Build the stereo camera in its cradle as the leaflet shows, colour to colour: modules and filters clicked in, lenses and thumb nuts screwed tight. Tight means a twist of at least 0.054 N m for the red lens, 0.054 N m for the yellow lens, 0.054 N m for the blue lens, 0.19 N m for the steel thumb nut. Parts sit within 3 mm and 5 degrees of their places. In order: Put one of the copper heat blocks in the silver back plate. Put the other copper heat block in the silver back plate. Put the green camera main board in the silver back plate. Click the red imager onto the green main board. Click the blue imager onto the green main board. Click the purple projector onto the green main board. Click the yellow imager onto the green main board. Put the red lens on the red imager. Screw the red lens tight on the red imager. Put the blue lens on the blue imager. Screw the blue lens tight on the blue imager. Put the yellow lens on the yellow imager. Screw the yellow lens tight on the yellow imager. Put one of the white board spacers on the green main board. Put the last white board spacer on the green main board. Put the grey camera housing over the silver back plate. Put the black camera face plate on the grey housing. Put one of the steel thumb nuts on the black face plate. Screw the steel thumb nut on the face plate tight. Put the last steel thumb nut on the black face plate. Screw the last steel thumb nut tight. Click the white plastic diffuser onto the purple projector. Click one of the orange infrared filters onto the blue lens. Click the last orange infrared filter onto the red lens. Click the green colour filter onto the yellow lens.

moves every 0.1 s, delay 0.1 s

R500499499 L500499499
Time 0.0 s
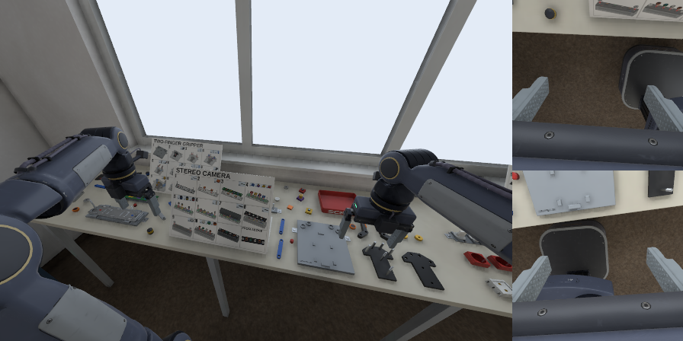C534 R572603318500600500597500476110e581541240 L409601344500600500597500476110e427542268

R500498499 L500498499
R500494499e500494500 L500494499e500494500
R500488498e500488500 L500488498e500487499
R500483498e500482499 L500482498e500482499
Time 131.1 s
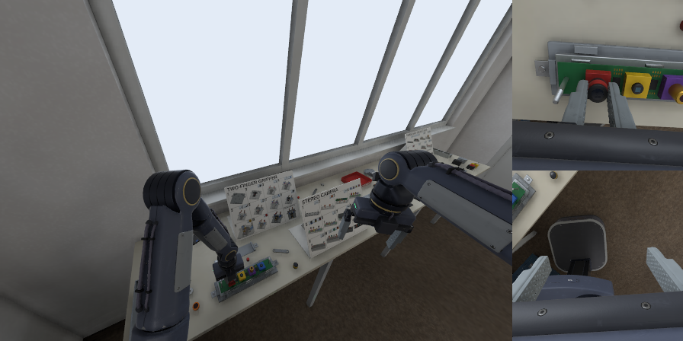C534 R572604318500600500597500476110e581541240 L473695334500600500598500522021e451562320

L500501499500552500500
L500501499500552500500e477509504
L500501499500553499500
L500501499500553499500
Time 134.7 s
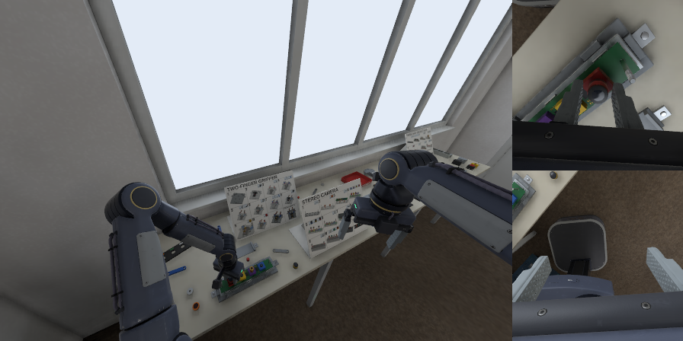C534 R572604318500600500597500476110e581541240 L473695334500600499402500519029e425575324

L500499499500448500500
L500499499500449501500
L500499499500448501500e509495500
L500499499500448500500
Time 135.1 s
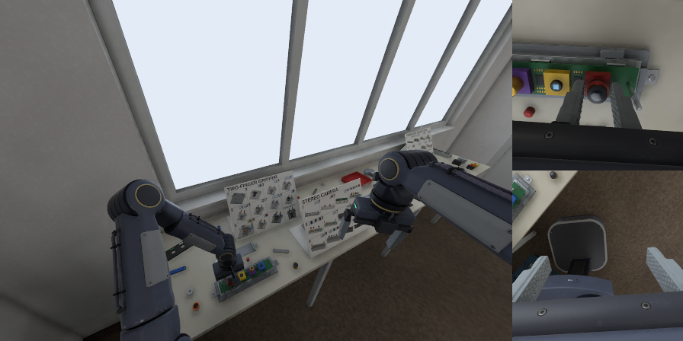C534 R572604318500600500597500476110e581541240 L473695334500600499418499443029e429572324

L499500499500448500500
L500499499500448500500
L500499499500449500500
L500499499500448500500e511494499
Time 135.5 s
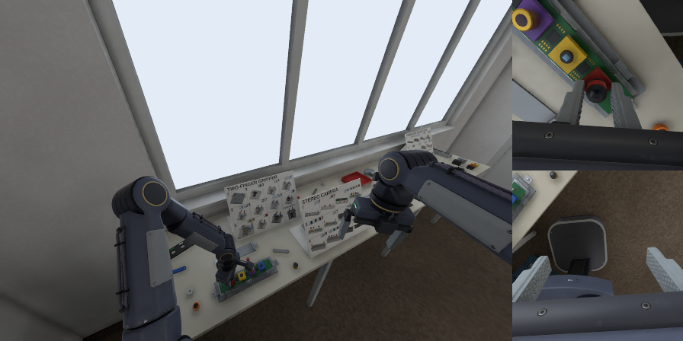C534 R572604318500600500597500476110e581541240 L473695334501600500483500402029e434569323

L500499499500447501500
L500500499500448500500
L500500500500448500500
L500499499500448500500
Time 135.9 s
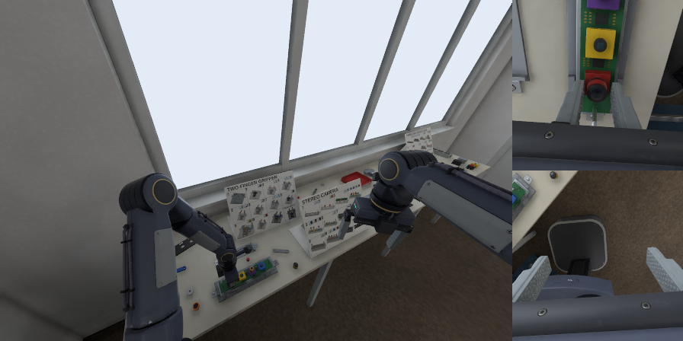C534 R572604318500600500597500476110e581541240 L473695334501600500558500418029e440566322

L500499499500447500500e516494497
L500499499500448500500
L500499499500449500500
L500499499500448500500
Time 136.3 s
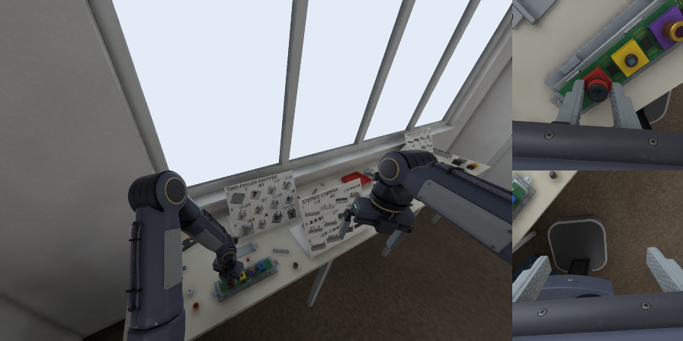C534 R572604318500600500597500476110e581541240 L473695334500600500599500485029e448563320

L500500499500448500500
L500500499500448500500e516497498
L500499499500448500500
L499499499500448500500
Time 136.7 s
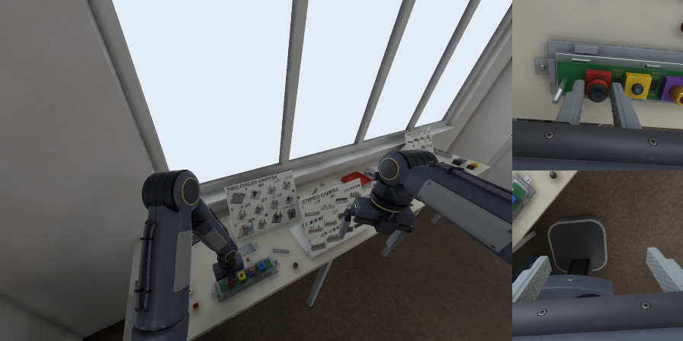C534 R572604318500600500597500476110e581541240 L473695334500600500580500560029e456561319

L499499499500449500500
L500500499500448500500
L500500500500447500500
L500499500500448500500
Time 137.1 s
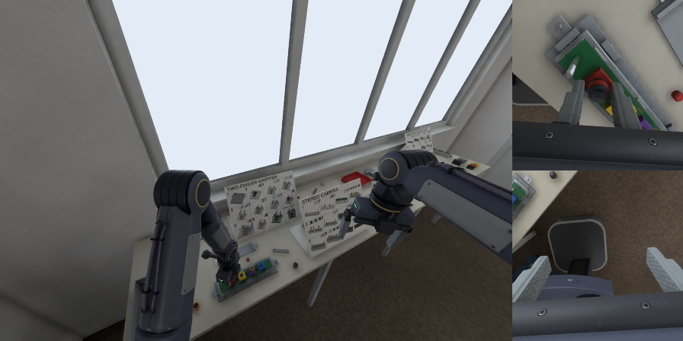C534 R572604318500600500597500476110e581541240 L473695334500600500514500599029e463560318

L500499499500448500500
L499500499500450500500e512500498
L499500499500449500500
L500499499501460500500
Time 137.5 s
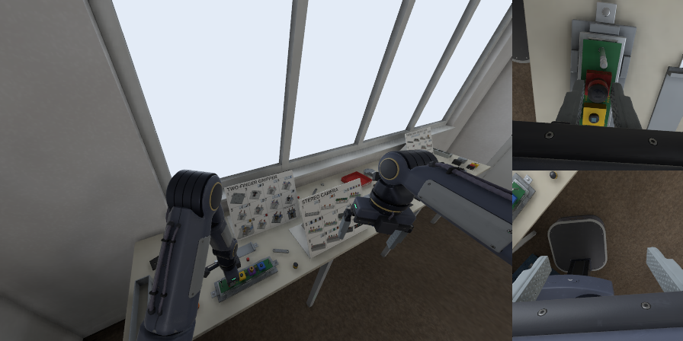C534 R572604318500600500597500476110e581541240 L473695334500600500439500579029e469560316

L500499499501482500500
L499499499500496500500
hold
hold
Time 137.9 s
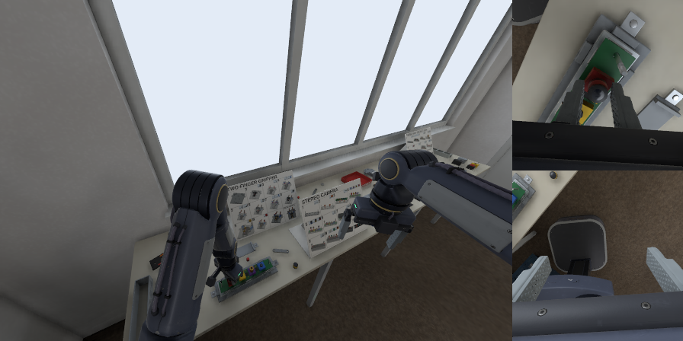C534 R572604318500600500597500476110e581541240 L473694334500600500420500560029e471560316

L500500499500500500496
hold
hold
hold
L500499499500501500496
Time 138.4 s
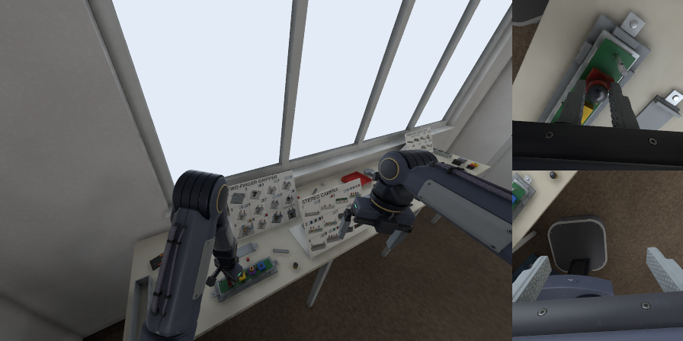C534 R572604318500600500597500476110e581541240 L473695334500600500420500560025e471560316

hold
L500499499500500500496
hold
L500500499500512500500
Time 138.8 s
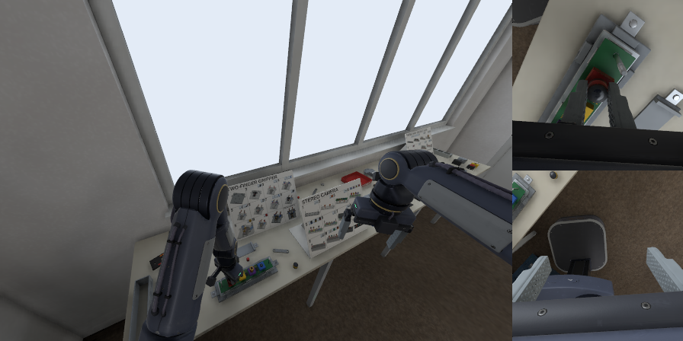C534 R572604318500600500597500476110e581541240 L473695334500600500420500560022e471560316

L500500499500533500500e489501504
L500500499500546500500
L500501499500551500500
L500501499500552500500
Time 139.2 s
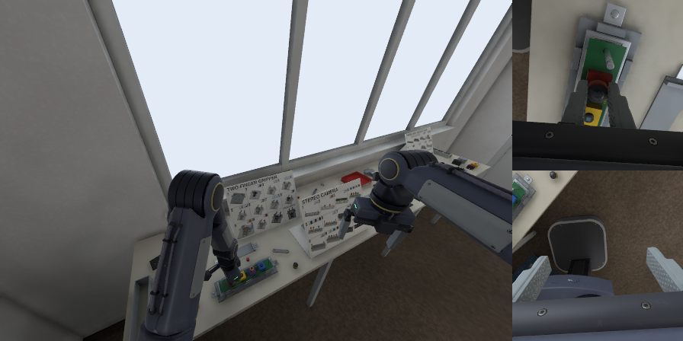C534 R572604318500600500597500476110e581541240 L473695334499600500460500592022e467560317

L500501499500551500500
L500501499500552500500
L500501499499552500500e479504506
L500501499499551500500
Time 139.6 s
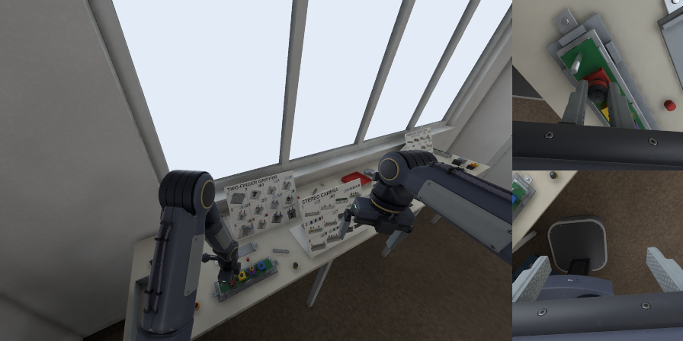C534 R572604318500600500597500476110e581541240 L473695334499600501537500593022e460561318

L500501499500552499500
L500501499500552499500
L500501499500552500500
L500501499500551500500
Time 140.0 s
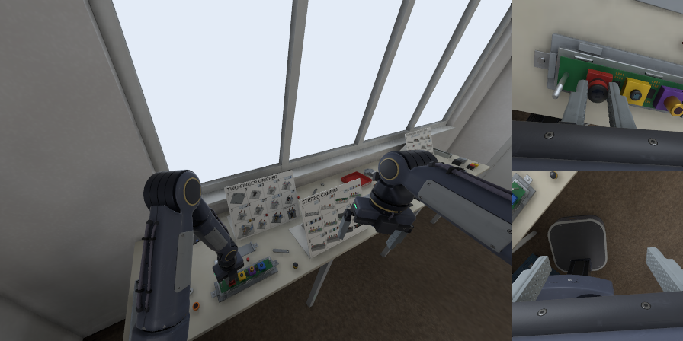C534 R572604318500600500597500476110e581541240 L473695335500600501592500539022e452562320

L500501498500552500500
L500501498499552500500
L500501498499551500500
L500501498500551500500
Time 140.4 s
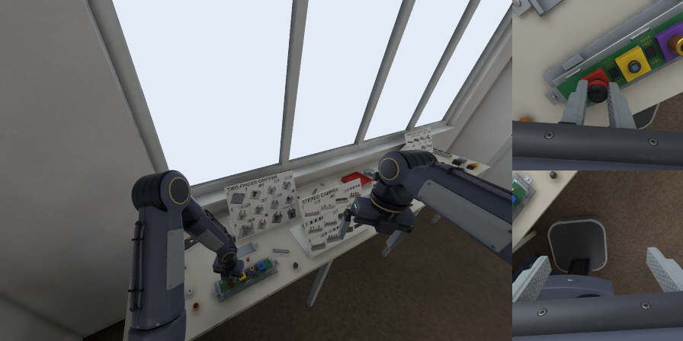C534 R572604318500600500597500476110e581541240 L473695335500600500592500461022e444565321

L500501498500551500500e480509504
L499501498499552500500
L499501499499551500500
L499501499500551500500
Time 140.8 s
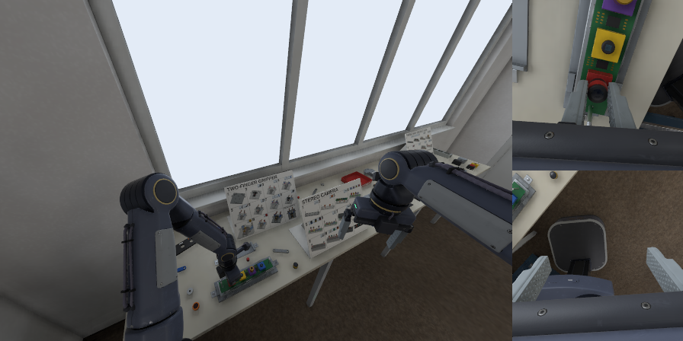C534 R572604318500600500597500476110e581541240 L473695335500600500538500407022e436568323

L499501499500551500500
L499501499500551500500
L500501499500552500500
L500501499500552500500
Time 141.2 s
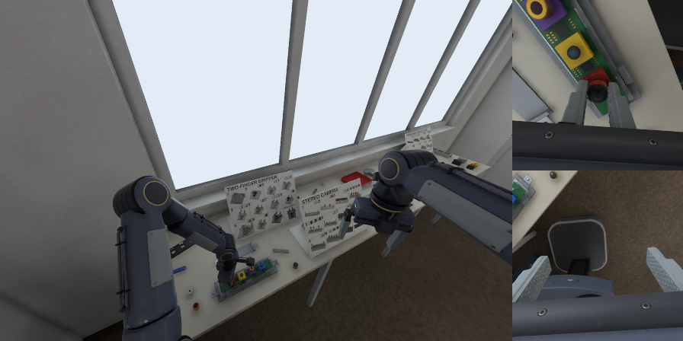C534 R572604318500600500597500476110e581541240 L473695335500600500461500408022e431571323

L500501499500551500500
L499501499500552500500e488509502
L499501499500552500500
L499501499500551500500
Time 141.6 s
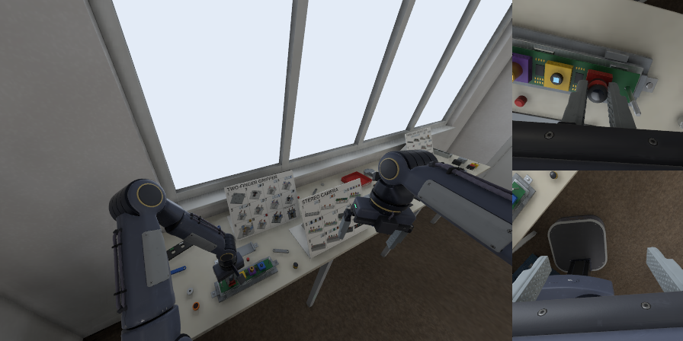C534 R572604318500600500597500476110e581541240 L473695335500600500407500463022e427574324

L500501498500551500500
L500501498500552500500
L500500499499551500500e491510502
L500500499499551500500
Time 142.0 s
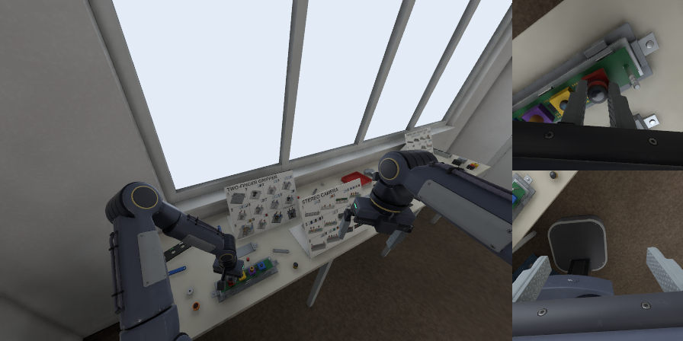C534 R572604318500600500597500476110e581541240 L473695334499600500408499538022e424577324

L500500499500553499500
L500501498500541499500
L500503498500519500500
L500504499
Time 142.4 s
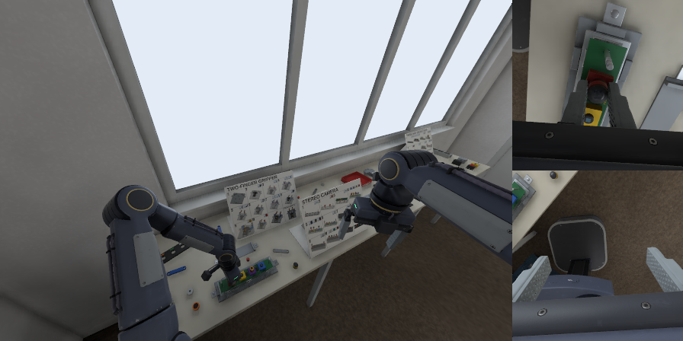C534 R572604318500600500597500476110e581541240 L473695335500600500450500586022e422579324

hold
hold
L500503498500499500515
L500503498500499500511
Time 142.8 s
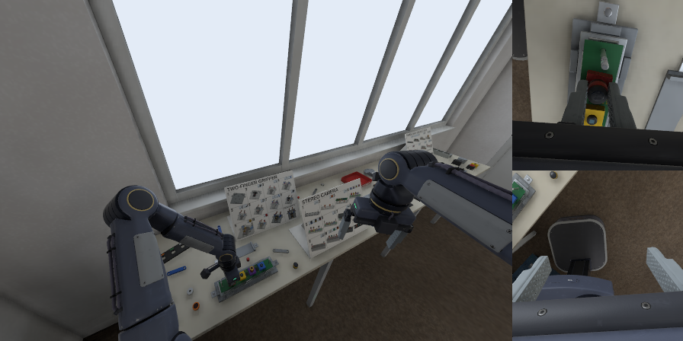C534 R572604318500600500597500476110e581541240 L473695335500600500452499588022e422579325

hold
hold
hold
hold
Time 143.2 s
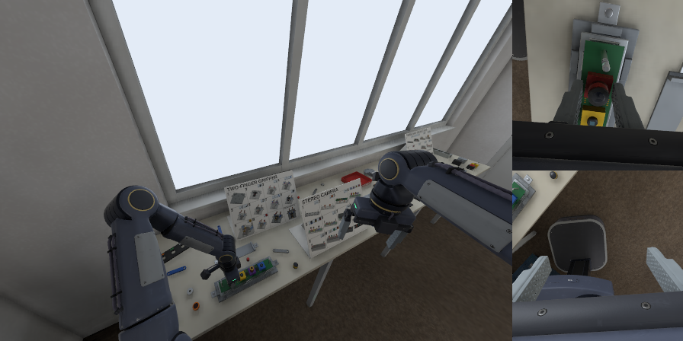C534 R572604318500600500597500476110e581541240 L473696334500600500451500587033e422579325

L500497499
L500488499
L500480499
L500480499500497500500
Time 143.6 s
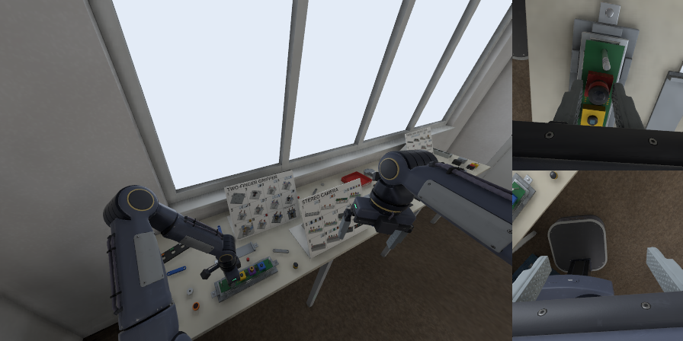C534 R572604318500600500597500476110e581541240 L473693334500600500451500587033e421576322

L500484499500493500500
L498487502500484500500
L496488505500474500500
L494489509500469500500
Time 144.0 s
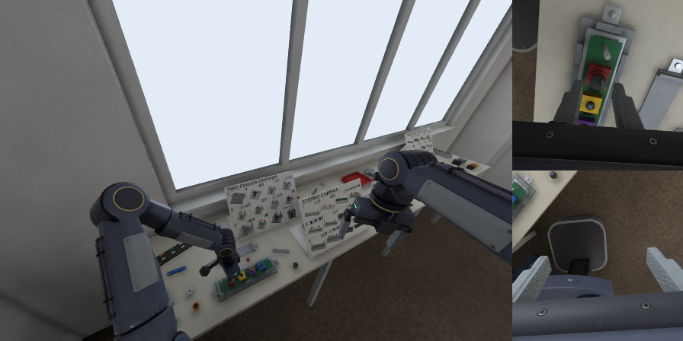C534 R572604318500600500597500476110e581541240 L472686335500600500436499577033e421571318

L491489514500467500500
L487488521500466500500
L484488528500467500500e493499494
L479489537500467500500
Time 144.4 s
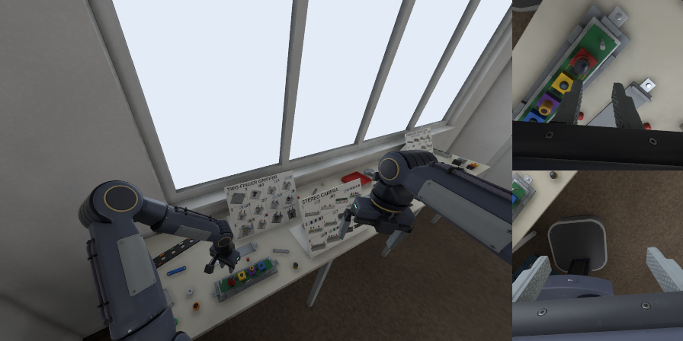C534 R572604318500600500597500476110e581541240 L468681343500600500407500537033e419568315

L475491543500468500500
L472492548500469500500
L473495548500473500500
L471498550501474500500
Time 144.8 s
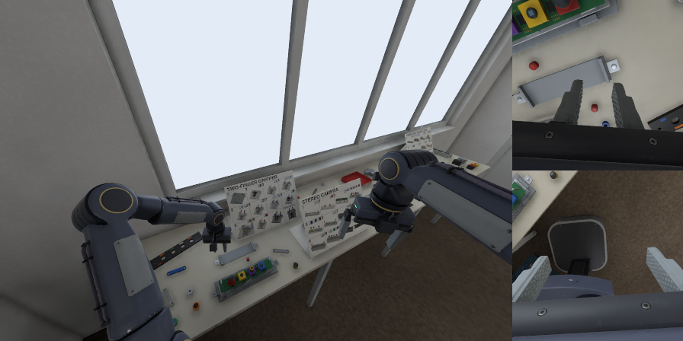C534 R572603318500600500597500476110e581541240 L457678363500600499401500489033e417572317

L472501549501474501500
L471504549500474501500
L472507549501473500500
L472511547501472500500
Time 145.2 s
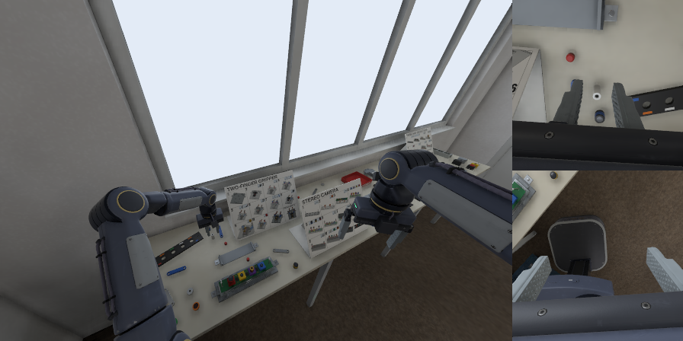C534 R572603318500600500597500476110e581541240 L445679385500600499413500451033e418582324

L475514543501472501500
L480515535501475501500
L486514525501480500500
L490512517501485500500
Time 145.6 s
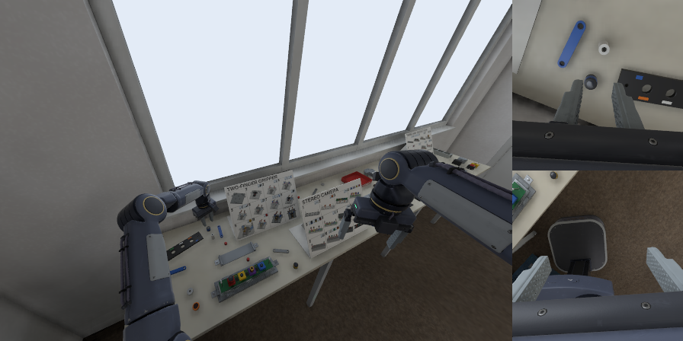C534 R572603317500600500597500476110e581541239 L435685402500600499439500421033e422596333

L495509509501491501500
L498505503501496501500
hold
L500499499500500500500
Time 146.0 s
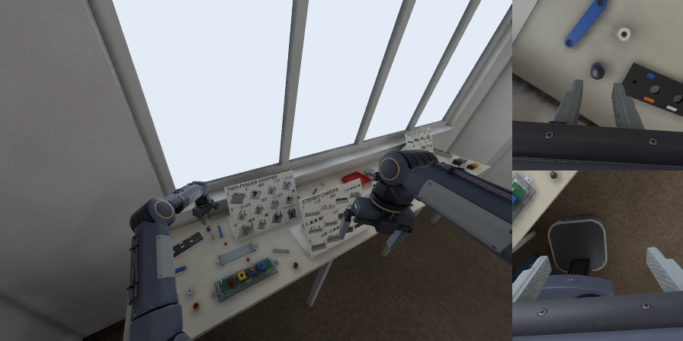C534 R572603317500600500597500476110e581541239 L433689406500600500449500414033e423599334

hold
hold
hold
hold
hold
